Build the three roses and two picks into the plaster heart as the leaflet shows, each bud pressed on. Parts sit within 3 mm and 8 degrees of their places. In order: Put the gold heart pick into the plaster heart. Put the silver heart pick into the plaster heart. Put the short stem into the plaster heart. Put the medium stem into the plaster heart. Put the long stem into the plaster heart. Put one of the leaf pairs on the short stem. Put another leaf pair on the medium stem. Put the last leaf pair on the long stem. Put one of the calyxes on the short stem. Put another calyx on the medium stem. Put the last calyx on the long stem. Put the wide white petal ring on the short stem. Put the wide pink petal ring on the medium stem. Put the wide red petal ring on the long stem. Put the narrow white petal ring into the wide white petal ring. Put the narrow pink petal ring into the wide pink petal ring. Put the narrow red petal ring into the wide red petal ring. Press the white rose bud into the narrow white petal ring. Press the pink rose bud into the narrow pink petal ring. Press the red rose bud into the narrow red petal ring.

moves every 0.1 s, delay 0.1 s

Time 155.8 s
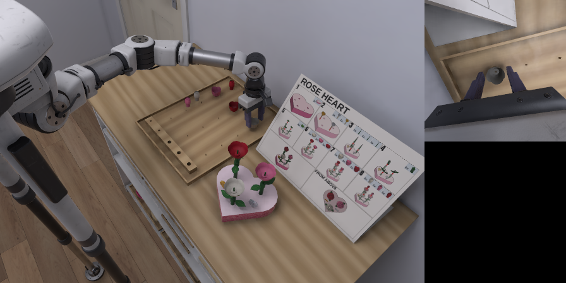C549 R541709444508599490421500439041e446644458

hold
hold
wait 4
R500491500
R498481497
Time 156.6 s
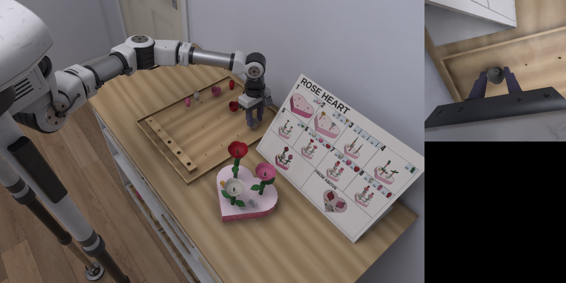C549 R541709444508599490421500439038e446644458

R494471489
R490465481500499500500
R487462473500498500500e492486506
R486462468499497501500
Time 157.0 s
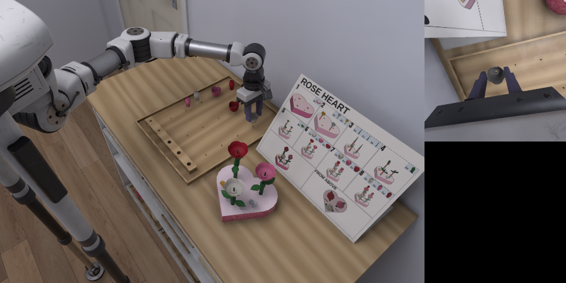C549 R538696439509599490421501438038e444638460

R487463465499496501500
R489463464500496500500
R489464463500497500500
R489465462499497501500
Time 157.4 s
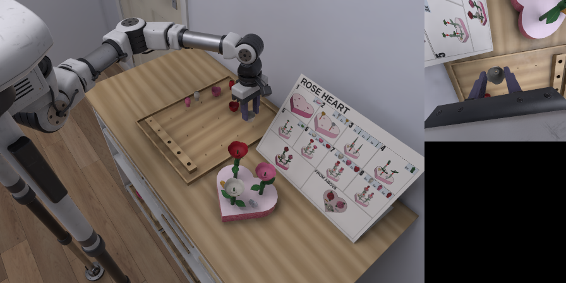C549 R533680424510599490425501434038e443631461

R491466461499496501500
R492468460500496500500
R490470459500496500500
R489472457499497500500
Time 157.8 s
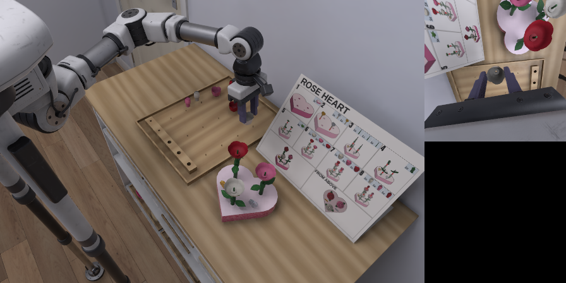C549 R529666407510599491429501430038e446623459

R490477455499497500500
R491482452500497500500
R490489451500496501500
R489496449500496501500e522495482
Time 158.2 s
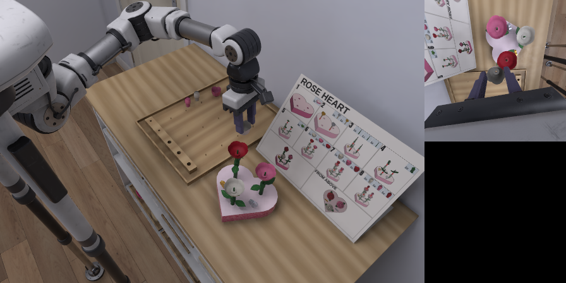C549 R525657387510599491432501426038e452616454

R488508451499496500500
R488521456499497500500
R490532467500497500500
R493537478
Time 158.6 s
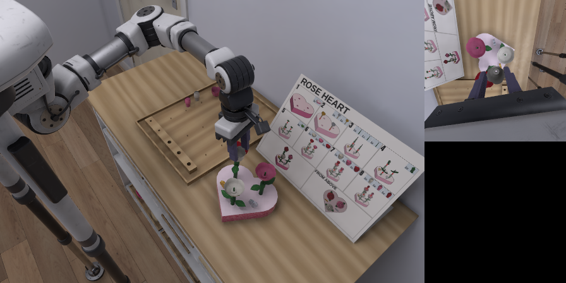C549 R520662368510599491436500423038e461615447

R496532488499499500500
R498523495
R499512499
hold
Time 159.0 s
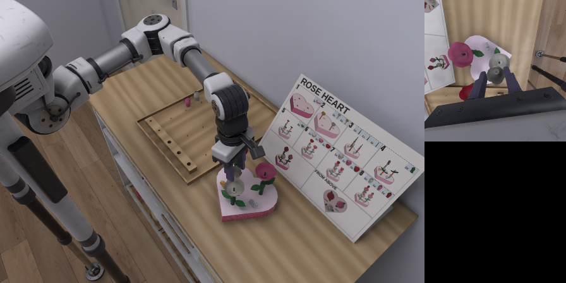C549 R518674363510599491438499422038e464621445

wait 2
R501500499
R501501497
R501501495
R501501494
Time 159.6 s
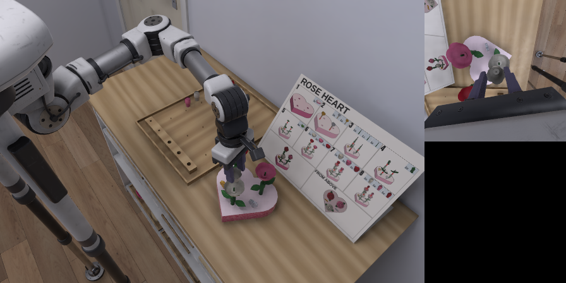C549 R519675363510599491438499422038e464621445

R501501494
R501501494
R501501494
R500502497
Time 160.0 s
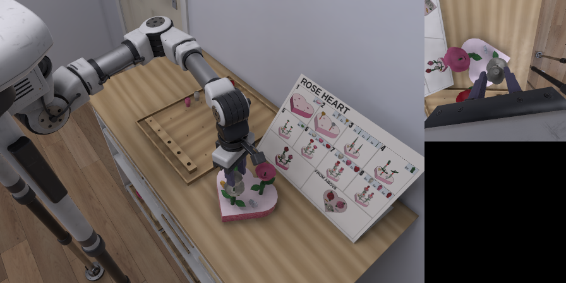C549 R519675360510599491438499422038e466621443

R500504499
R500506500
R500506500
R500506500
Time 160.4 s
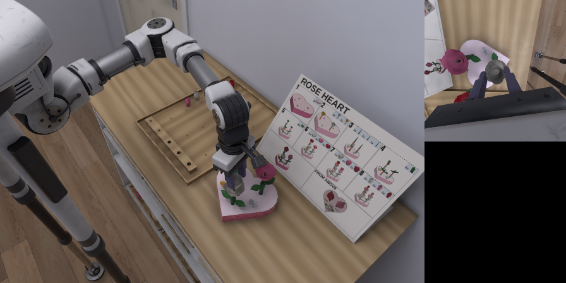C549 R519677359510599491438499422038e466622442

R500506500
R500506500
R500506500
R500506500
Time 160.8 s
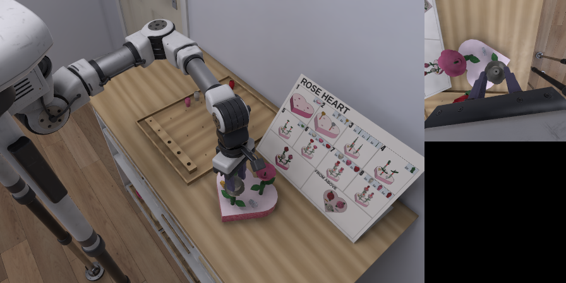C549 R519679359510599491438499422038e466623442

R500506500
R500505500
R500504500
R500502500500500500514
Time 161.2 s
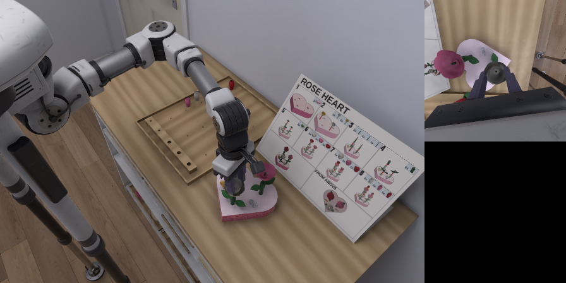C549 R519682359510599491438499422038e466624442

R500501500500500500511
hold
hold
hold
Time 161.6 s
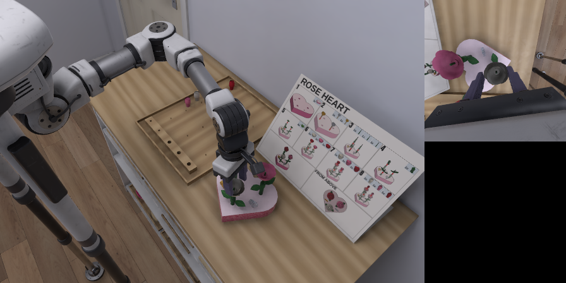C549 R519682359510599491438499422051e466624442

hold
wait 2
R499490500
R499478502
R498466509
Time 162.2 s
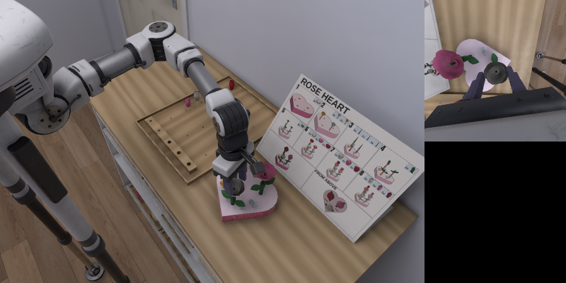C549 R519681359510599491438499422049e466624442

R497461519501499500508
R495466533501499501500e480487517
R494476545501499501500e473494523
R494489553501499502500e468500527
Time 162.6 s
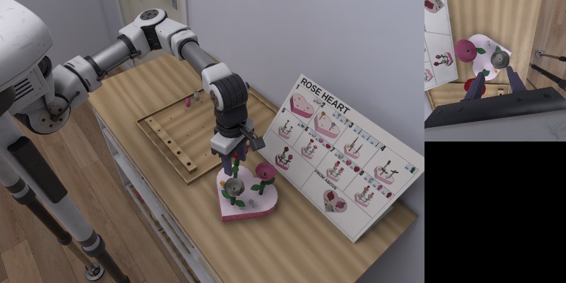C549 R518666367510599492438500421050e461617447

R494499555501499502500e466504526
R494507556501499502500
R494511555502499501500
R494513555502499501500
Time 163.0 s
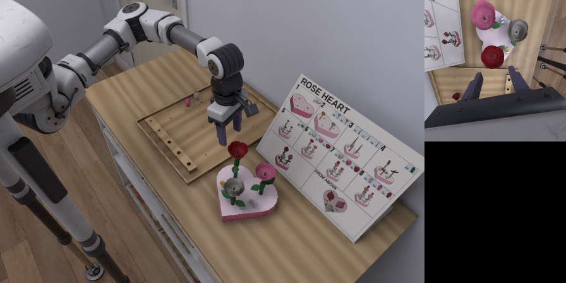C549 R515665390508599493439499421057e447618458

R494515554502499502500
R494517554
R494519554501499501500
R494520554501499501500
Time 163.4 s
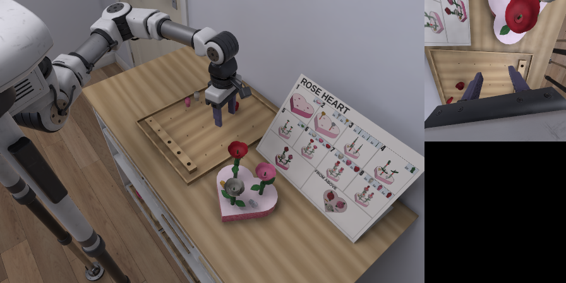C549 R512671413506600495440500420057e433622465

R494520552501499502500
R494519553502498502500
R495519553
R495520552502499501500
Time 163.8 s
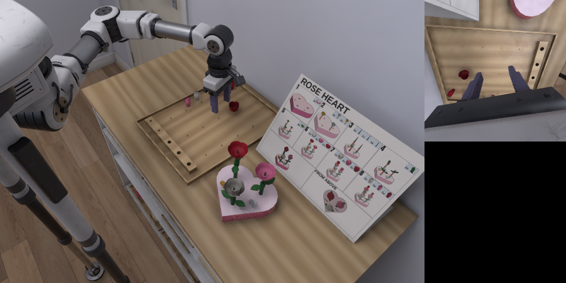C549 R509679436504600496442499419057e422627469

R495521551
R494521552501499502500
R493522553501498502500e491512501
R495522552e495512500
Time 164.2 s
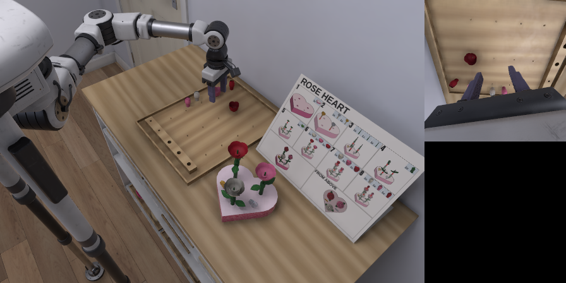C549 R507688458502600498443500418057e416630470

R497522552502499501500e499510499
R498520549
R500519544
R501516533
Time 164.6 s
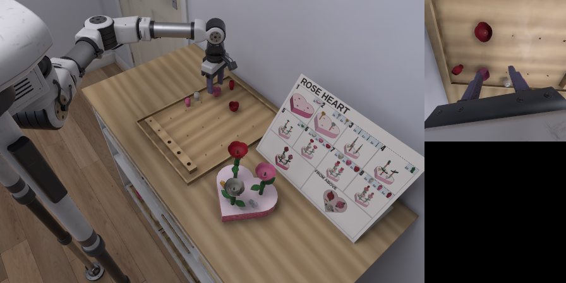C549 R505697480500600499444499417057e415635470

R502513519501500500500
R502507508
hold
hold
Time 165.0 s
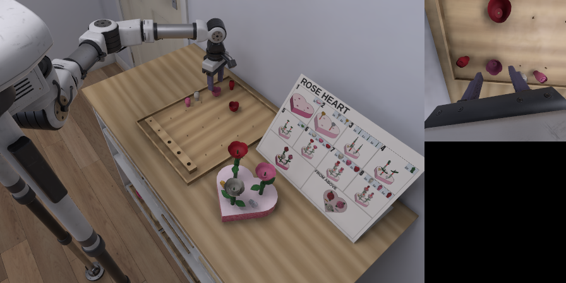C549 R506703489500600500444500417057e417637469

hold
R502508500
R503516499
R503519499
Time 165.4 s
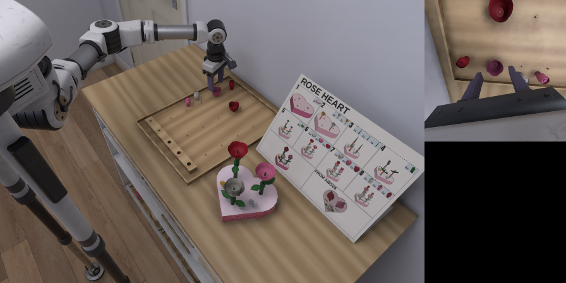C549 R506705490500600500444500417057e418638469

R501515500
R500509500
hold
hold
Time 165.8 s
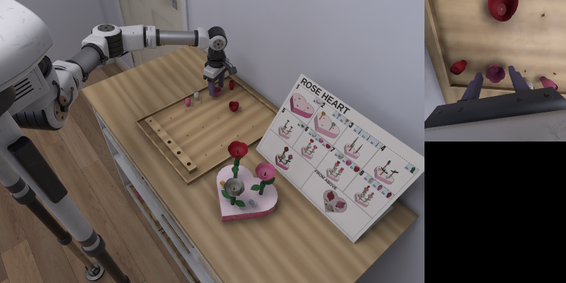C549 R506710490500600500444500417057e419641469

R500500500500500500460
R500500500500500500460
R500500500500500500460
hold
R500499500500500500460
R500500500500500500460
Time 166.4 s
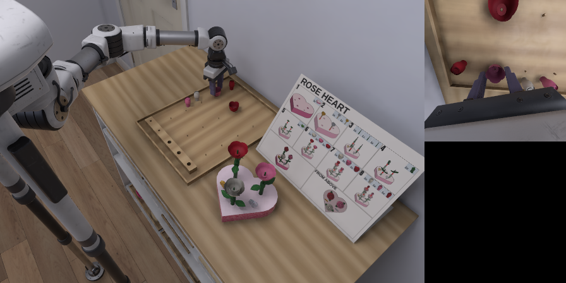C549 R506710490500600500444500417040e419641469

hold
hold
R500490499
R501479497
R505470485
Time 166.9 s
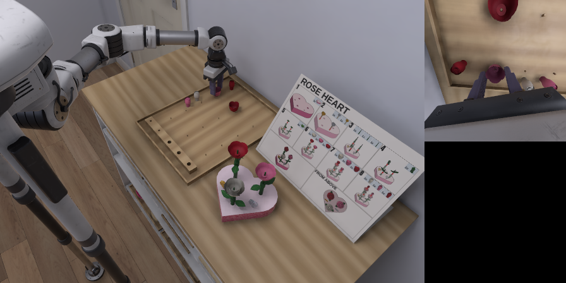C549 R506709489500600500444500417039e419640469

R511468472500499501500
R516469462500498501500
R519474456500497500500
R519479453500496500500
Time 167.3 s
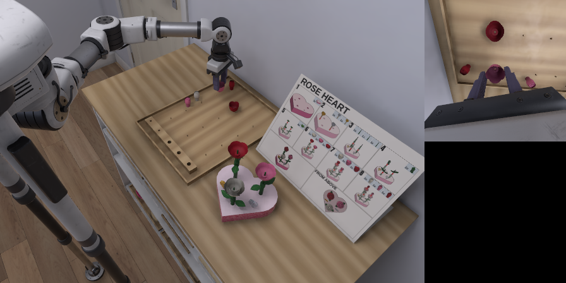C549 R511696479500600500445500416039e421633469

R520482451499497500500
R520483451499497500500
R520484451500496500500e525495492
R520484450500496500500
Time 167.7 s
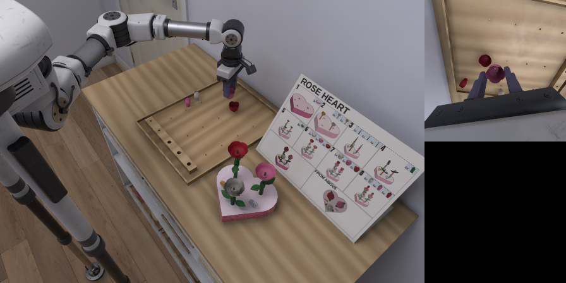C549 R519688459500600500450500414039e429629467

R520485448500497500500
R519486449500497500500
R519488449499497500500
R519488449499497500500
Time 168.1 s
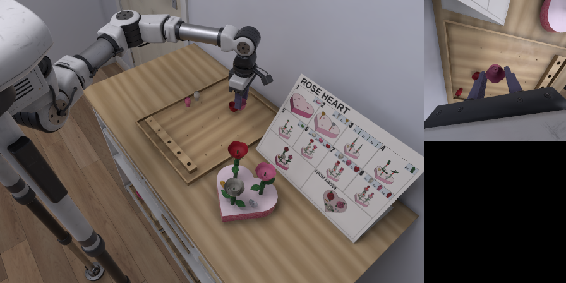C549 R528681437500600501454500411039e441626462

R518487449500496500500
R516487448500496500500
R514487448500497500500
R513488447500497499500
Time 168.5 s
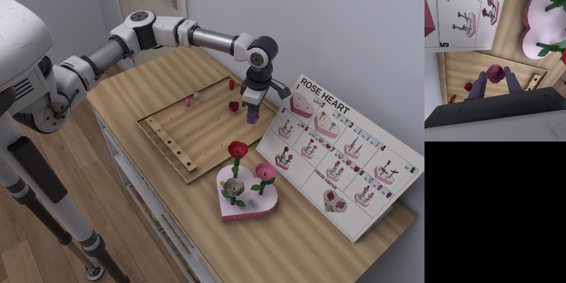C549 R535676415499600500459500409039e454623454

R511488446499496499500
R508488445499496500500
R505488446500497500500e525496473
R501490449500498500500
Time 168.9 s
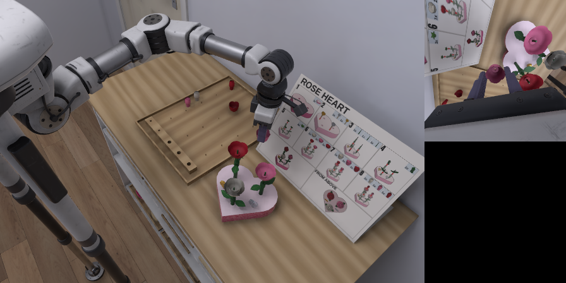C549 R540671393500600500464500407039e465620443

R497494454500498500500
R495500465
R495505478
R497505490
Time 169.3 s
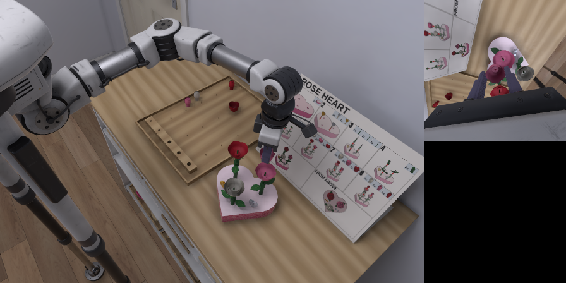C549 R540668373500600500467500406039e473618434

hold
hold
hold
R500500499
R501501497
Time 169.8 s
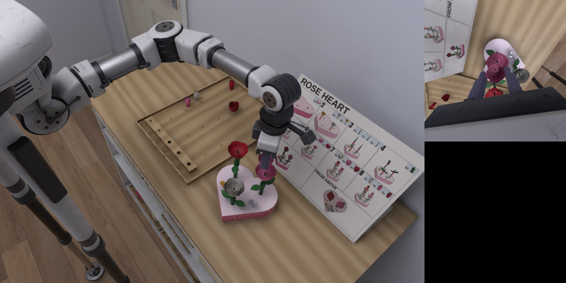C549 R539669371500600500467500406039e473619433

R501501495
R502501494
R502502495
R501504498
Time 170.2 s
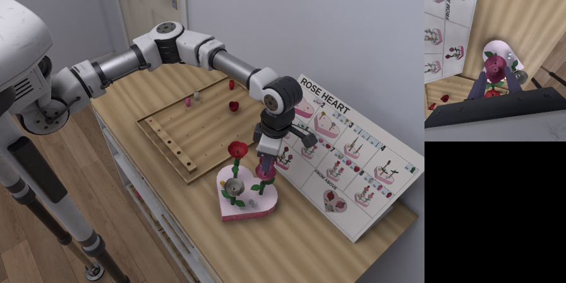C549 R539670369500600500467500406039e474619432

R500506500
R499506500
R499506500
R500506500
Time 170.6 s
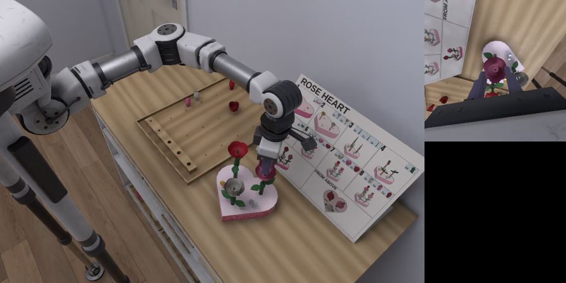C549 R539672368500600500467500406039e475620432

R500506500
R500506500
R500506500
R500500500
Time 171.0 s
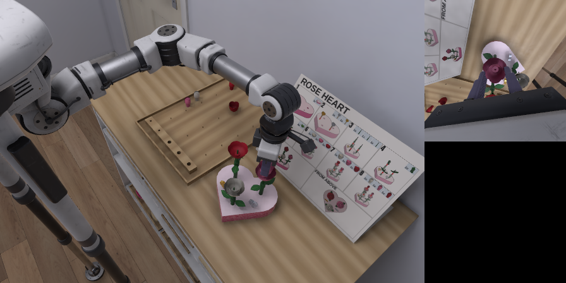C549 R539674368500600500467500406039e475621432

R500499500
hold
hold
hold
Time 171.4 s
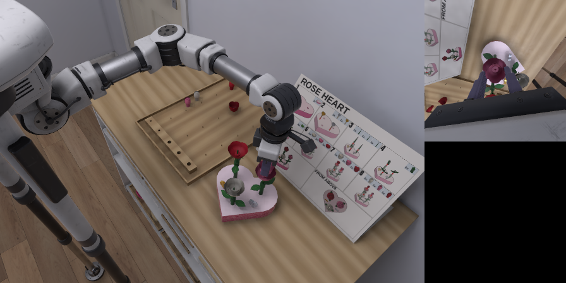C549 R539673368500600500467500406039e475621432

hold
R500499501
R500498501
R500497501
hold
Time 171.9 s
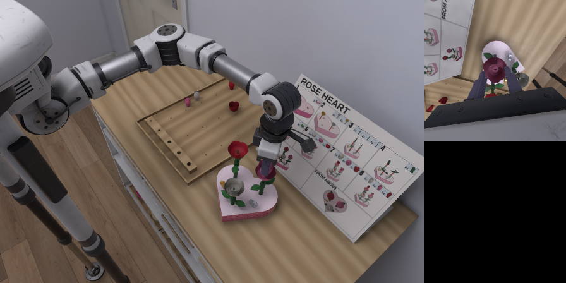C549 R539673369500600500467500406039e475620432

R502499501
R502502500
R501504500
R500506500
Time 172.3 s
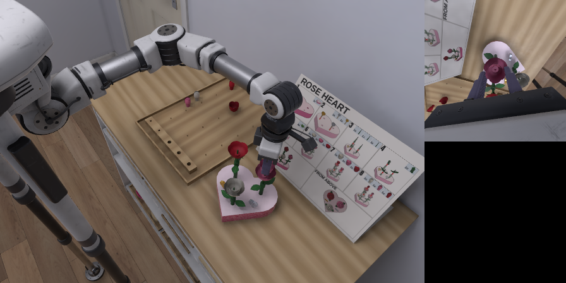C549 R540673369500600500467500406039e475620432

R499506500
R499507500
R501499501
R501499501
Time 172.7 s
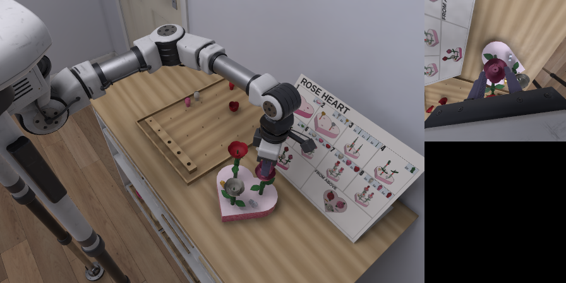C549 R540674369500600500467500406039e475621432

hold
hold
hold
hold
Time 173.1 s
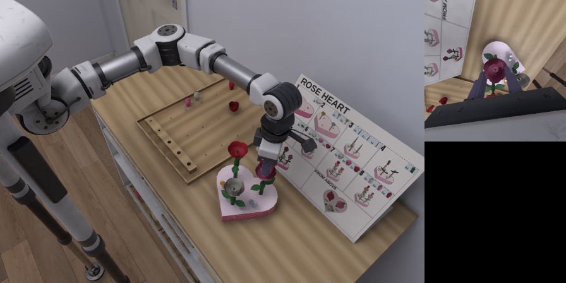C549 R540673369500600500467500406039e475621432

hold
R499491500
R498485501
R495487504
R491494506
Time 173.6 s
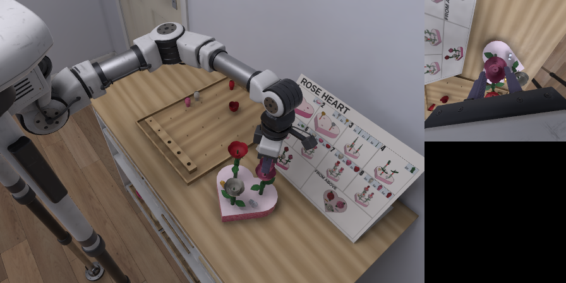C549 R539670369500600500467500406039e474619432

R493499505
hold
hold
hold
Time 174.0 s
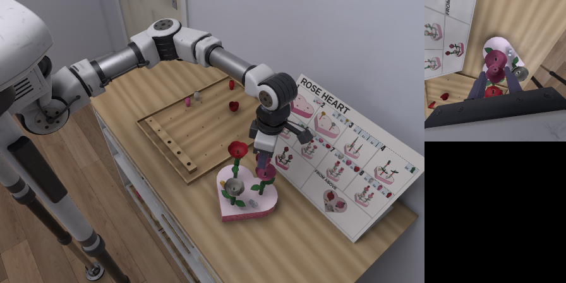C549 R537669371500600500467500406039e473618434

R501500499
R503501498
R504502497
R504503497
